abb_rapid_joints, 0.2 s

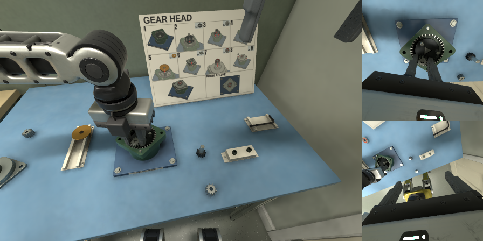R joints 122 38 -72 106 -52 115 -99, 311 -140 333, 0 0 -100, 0 -100 0, 110. L joints 97 40 -93 127 95 -88 83, 325 112 83, 0 0 -100, -8 -100 0, 26. Torso joints 380. Base. Camera 118 -1 390, 66 0 -75, -1 -100 0
T_ROB_R: MoveAbsJ [121.7,38.0,-72.4,106.3,-52.0,115.2,-98.7], vmax, fine, tool0;
T_ROB_R: g_MoveTo 110.0;
T_ROB_L: MoveAbsJ [96.8,39.9,-93.2,127.1,94.9,-88.0,82.6], vmax, fine, tool0;
T_ROB_L: g_MoveTo 25.5;
Set_torso [379.5];
Set_base [0.0,0.0,0.0];

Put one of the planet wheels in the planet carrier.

T_ROB_L: MoveAbsJ [96.8,40.1,-93.1,127.4,94.9,-87.9,82.7], vmax, fine, tool0;
T_ROB_L: g_MoveTo 15.5;
Set_base [-0.2,-0.1,0.0];
